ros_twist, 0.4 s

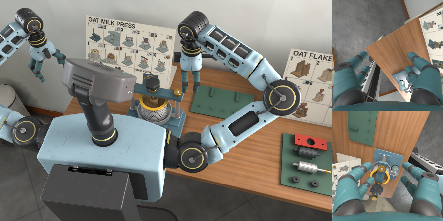R 347 -204 334, 1 1 -100, -99 -13 -1, 63, tips 19 -40 131, 19 39 131, -19 39 131, -19 -39 131. L 401 328 270, 0 0 -100, 79 -61 0, 84, tips 18 50 131, 19 -50 131, -19 -50 131, -19 50 131. Base. Camera -347 -228 1083, 59 9 -80, 13 -99 -2

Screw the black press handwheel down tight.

right_twist: {linear: {x: -0.009, y: -0.037, z: 0.006}, angular: {x: 0.00, y: 0.00, z: 0.00}}
right_gripper: {position: 0.062}
right_thumb: {thumb_x: 0.000, thumb_y: 0.000, thumb_z: 0.000}
right_index: {index_x: 0.000, index_y: 0.000, index_z: 0.000}
right_middle: {middle_x: 0.000, middle_y: 0.000, middle_z: 0.000}
right_ring: {ring_x: 0.000, ring_y: 0.000, ring_z: 0.000}
left_twist: {linear: {x: 0.000, y: -0.001, z: 0.000}, angular: {x: 0.00, y: 0.00, z: 0.00}}
left_gripper: {position: 0.083}
left_thumb: {thumb_x: 0.000, thumb_y: 0.000, thumb_z: 0.000}
left_index: {index_x: 0.000, index_y: 0.000, index_z: 0.000}
left_middle: {middle_x: 0.000, middle_y: 0.000, middle_z: 0.000}
left_ring: {ring_x: 0.000, ring_y: 0.000, ring_z: 0.000}
cmd_vel: {linear: {x: 0.000, y: 0.000}, angular: {z: 0.000}}
